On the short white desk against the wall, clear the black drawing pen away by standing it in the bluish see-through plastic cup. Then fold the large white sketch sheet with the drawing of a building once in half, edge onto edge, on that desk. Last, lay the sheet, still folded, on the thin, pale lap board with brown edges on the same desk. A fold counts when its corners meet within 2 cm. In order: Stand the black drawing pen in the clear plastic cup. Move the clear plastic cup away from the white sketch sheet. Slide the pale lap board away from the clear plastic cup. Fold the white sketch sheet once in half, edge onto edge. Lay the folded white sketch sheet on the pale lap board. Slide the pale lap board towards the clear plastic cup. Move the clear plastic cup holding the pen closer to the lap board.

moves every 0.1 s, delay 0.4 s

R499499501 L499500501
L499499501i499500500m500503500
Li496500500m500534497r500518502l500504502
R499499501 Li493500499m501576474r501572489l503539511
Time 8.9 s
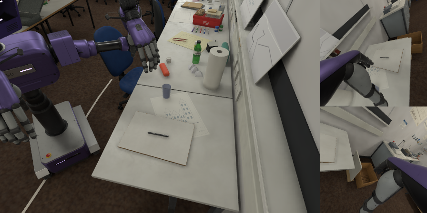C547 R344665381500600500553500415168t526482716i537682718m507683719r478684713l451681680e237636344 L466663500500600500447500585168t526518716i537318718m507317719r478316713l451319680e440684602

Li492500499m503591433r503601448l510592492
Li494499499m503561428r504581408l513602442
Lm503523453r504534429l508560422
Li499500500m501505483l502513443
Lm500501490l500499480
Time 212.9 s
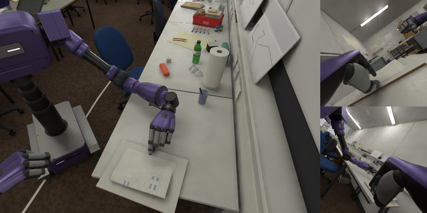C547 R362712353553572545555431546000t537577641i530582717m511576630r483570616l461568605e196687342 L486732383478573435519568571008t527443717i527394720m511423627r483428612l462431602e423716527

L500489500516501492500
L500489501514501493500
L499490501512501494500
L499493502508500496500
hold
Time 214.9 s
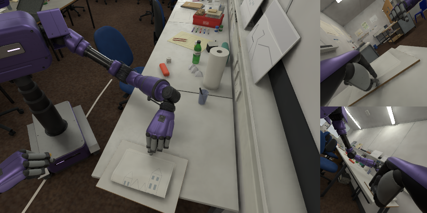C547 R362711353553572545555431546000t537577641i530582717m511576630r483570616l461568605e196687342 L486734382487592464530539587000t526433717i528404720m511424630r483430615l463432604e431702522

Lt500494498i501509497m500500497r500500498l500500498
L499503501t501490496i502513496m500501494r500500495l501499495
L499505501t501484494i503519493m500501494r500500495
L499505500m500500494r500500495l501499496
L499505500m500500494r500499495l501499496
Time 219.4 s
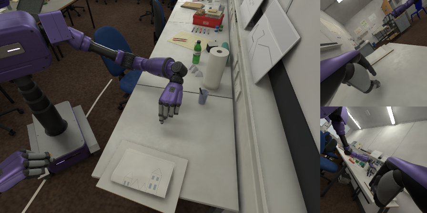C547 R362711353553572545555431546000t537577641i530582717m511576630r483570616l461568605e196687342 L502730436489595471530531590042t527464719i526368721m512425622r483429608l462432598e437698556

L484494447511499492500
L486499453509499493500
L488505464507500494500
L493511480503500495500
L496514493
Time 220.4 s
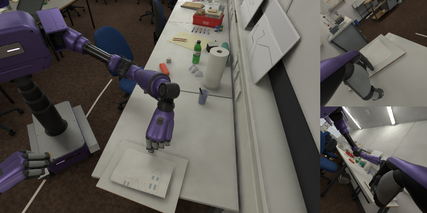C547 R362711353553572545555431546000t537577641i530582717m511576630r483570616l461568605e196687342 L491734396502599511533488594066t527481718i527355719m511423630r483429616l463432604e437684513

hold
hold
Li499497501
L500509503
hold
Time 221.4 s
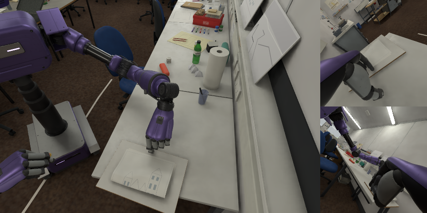C547 R361711353553572545555431546000t537577641i530582717m511576630r483570616l461568605e196687342 L491735396502600506534494594065t527481718i526356720m511423630r483429616l463432604e437686515

hold
L500510505
L502510510i499495500
L503510515505499498500
L504510517
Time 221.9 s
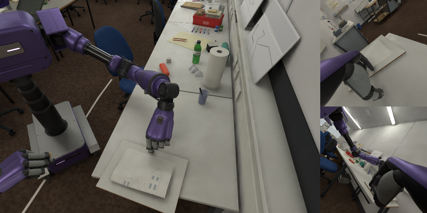C547 R361711353553572545555431546000t537577641i530582717m511576630r483570616l461568605e196687342 L491735396502600506534494594065t527481718i526356719m511423630r483429616l463432604e437686515

L505509518i501505501
L506509519505498499500i501511501
L505509519506498499500i502513501
L504509518i502515501
L503510514i502516501
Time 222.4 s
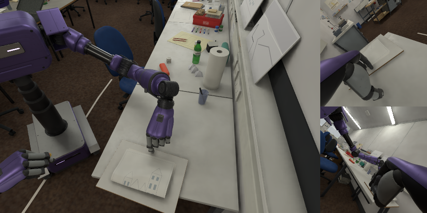C547 R361711353553572545555431546000t537577641i530582717m511576630r483570616l461568605e196687342 L492735401503600506533493594072t527481718i525343719m511423630r483429616l463432604e438688521

L501507507i500505500
Li500499500
hold
Li500498500
L499494501500499500500t500507500i500489500
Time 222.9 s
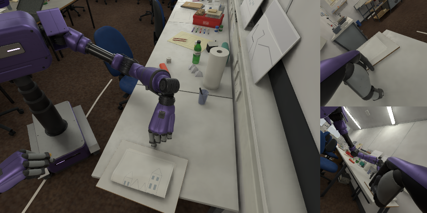C547 R362712353553572545555431546000t537577641i530582717m511576630r483570616l461568605e196687342 L495737408503600509531491594065t527481718i527358720m511423630r483429616l463432604e439688525

L499484501500497500500t500510500i500484499
L500471502498494500500i500489500
L500460501496492500500t500504500i500498500
L498456496495489501500
L493459488495486502500
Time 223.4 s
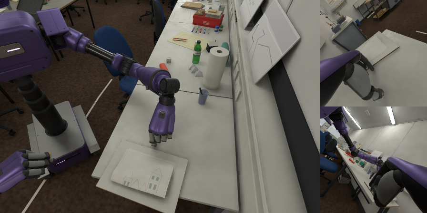C547 R362712353553572545555431546000t537577641i530582717m511576630r483570616l461568605e196687342 L495736408503599510531490595068t527483718i526354720m511423630r483429616l463432604e439688525

L487470476496484503500
L483482465497483502500
L480492458498482502500
L476497456497482501500
L476498456497482500500
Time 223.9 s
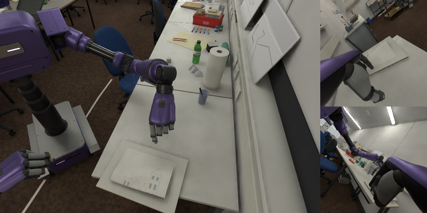C547 R362711353553572545555431546000t537577641i530582717m511576630r483570616l461568605e196687342 L493715404501600502510498599081t526491718i526344719m511423630r483429616l463432604e440686528

L477499455497482500500
L478500453496482500500
L477501454496483500500
L476500455497483500500
L476499455497482500500
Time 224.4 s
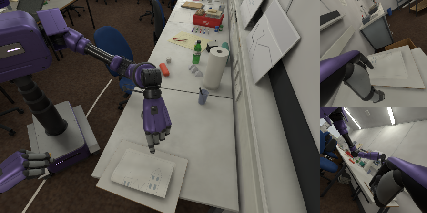C547 R362711353553572545555431546000t537577641i530582717m511576630r483570616l461568605e196687342 L482711382496600499474500597081t527491718i526345719m511423630r483429616l463432604e436689514

L476499454497482499500
L477500454497482499500
L478501453497482499500
L478503453497482499500
L478508455497482499500
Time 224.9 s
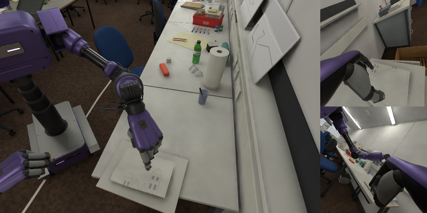C547 R362711353553572545555431546000t537577641i530582717m511576630r483570616l461568605e196687342 L471711357494600493443502582081t527491718i526345719m511423630r483429616l463432604e426691494

L479516458498483499500
L482526464499484499500e467490460
L488531471499486498500
L492534477499488498500
L493533480499489499500
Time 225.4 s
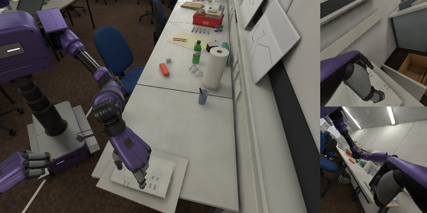C547 R362711353553572545555431546000t537577641i530582717m511576630r483570616l461568605e196687342 L462713334493599489420501560081t527491718i526345719m511423630r483429616l463432604e414687475

L494532484498492499500
L496528490498495498500
L498524497
L499519502
L498513503
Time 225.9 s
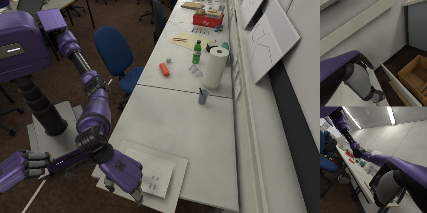C547 R362711353553572545555431546000t537577641i530582717m511576630r483570616l461568605e196687342 L456731316493599489407497536081t527491718i526345719m511423630r483429616l463432604e398680456

L499506503
hold
hold
hold
L501496504499499500500
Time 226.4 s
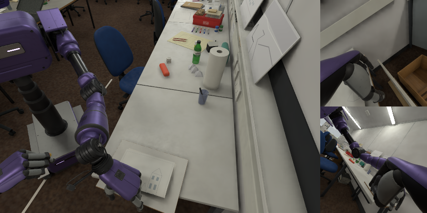C547 R362712353553572545555431546000t537577641i530582717m511576630r483570616l461568605e196687342 L456741314495599488406499534081t527491718i526345719m511423630r483429616l463432604e396685456

L503493506
L504491509499499500500
L504492510499500501500
L504495513
L505498517t499500500
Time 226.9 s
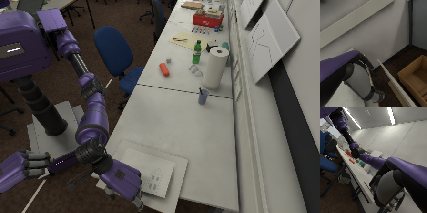C547 R362712353553572545555431546000t537577641i530582717m511576630r483570616l461568605e196687342 L456740315496599486405500533081t527491718i526345719m511423630r483429616l463432604e397686458

L505498519
L504498520501499501500
L506498521i499501500
L507499522
L508500524502500501500e508499507
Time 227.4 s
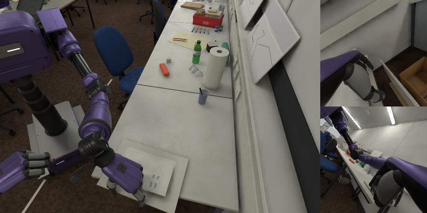C547 R362712353553572545555431546000t537577641i530582717m511576630r483570616l461568605e196687342 L459737321496599484405501532081t527491718i527345720m511423630r483429616l463432604e401692465

L507500526
L508500527503500501500
L508499527
L508499526503499502500
L507499526
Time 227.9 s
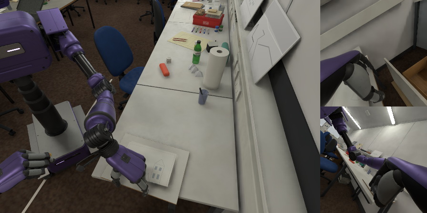C547 R362711353553572545555431546000t537577641i530582717m511576630r483570616l461568605e196687342 L462737333497599484405502531081t526492718i526345720m511423630r483429616l463432604e407698475

L508500525503500501500
L508501524503500501500
L509500525503499501500
L508500526
L508500527
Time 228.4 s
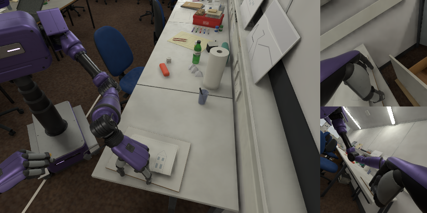C547 R362711353553572545555431546000t537577641i530582717m511576630r483570616l461568605e196687342 L466736346497599485405501530081t527492718i526345720m511423630r483429616l463432604e412703485

L508500527503500501500t498499500i501499500
L508500526e507497509
L507500524
L508500525503500501500t498499499
L508500526
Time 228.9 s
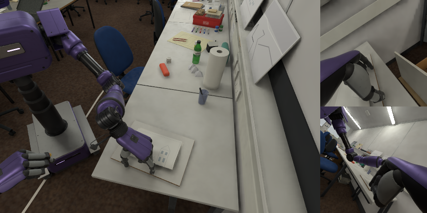C547 R362711353553572545555431546000t537577641i530582717m511576630r483570616l461568605e196687342 L470737360498599487404502529081t527492718i526345720m511423630r483429616l463432604e416707495

L508500524i499501500
L507500520502500501500t498500500
L504500512
hold
L499500501
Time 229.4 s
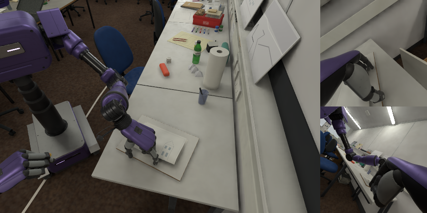C547 R362712353553572545555431546000t537577641i530582717m511576630r483570616l461568605e196687342 L473737372498599489404501529081t526491717i527344720m511423630r483429616l463432604e420708504

hold
hold
Li500501500
Lt500501501
hold
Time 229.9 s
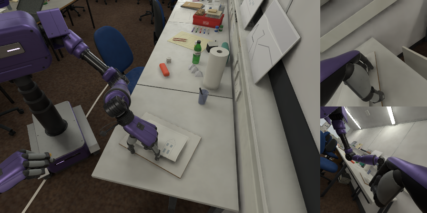C547 R362712353553572545555431546000t537577641i530582717m511576630r483570616l461568605e196687342 L475736377498599490404501529081t525491717i526345719m511423630r483429616l463432604e421709508

L500494501
L501486500t500501500
L508484493500502500500t500495500i500506500m500500498r500500498l500500499
L516489483501506500500t501488500i501512500m500501494r500500495l501500495
L522497476501508501500t500500499i500498500m499500500r500501500l500500501
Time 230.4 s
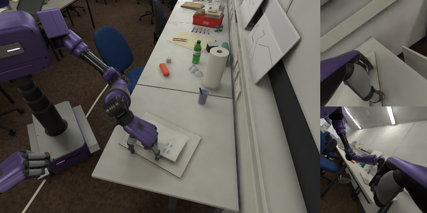C547 R362711353553572545555431546000t537577641i530582717m511576630r483570616l461568605e196687342 L475736377498600491404501529082t526492718i526345719m511423630r483429616l463432604e421708507

L524499472500508500500r500500502
L524498471498508499500m500500503l500500503
L524497471497508497500t500502500e498478474
L522501474497507496500
L518506480496505496500
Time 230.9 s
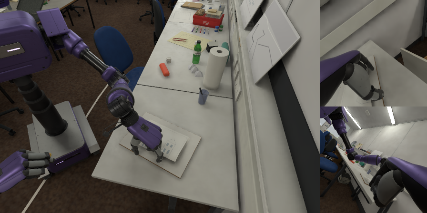C547 R362712353553572545555431546000t537577641i530582717m511576630r483570616l461568605e196687342 L483733369495600494407497537075t526487718i526349720m511424628r483430614l463432603e423699497

L509509488
L503510497
L500510502496499496500
L500510504
L500507503
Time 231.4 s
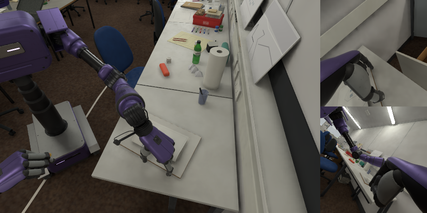C547 R362712353553572545555431546000t537577641i530582717m511576630r483570616l461568605e196687342 L494734355492600497414494550080t526491717i526345719m511424630r483430616l462432604e422688486

hold
L499502501
hold
hold
Lt501500500i500499500
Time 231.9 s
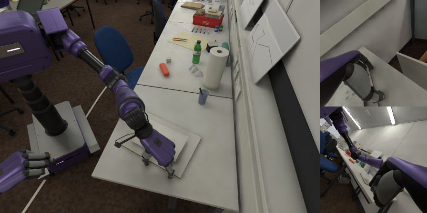C547 R362711353553572545555431546000t537577641i530582717m511576630r483570616l461568605e196687342 L495738355496600493413500550080t526491717i526345719m511424630r483430616l462432604e422693490

hold
L499501501
Lt501500501
hold
hold
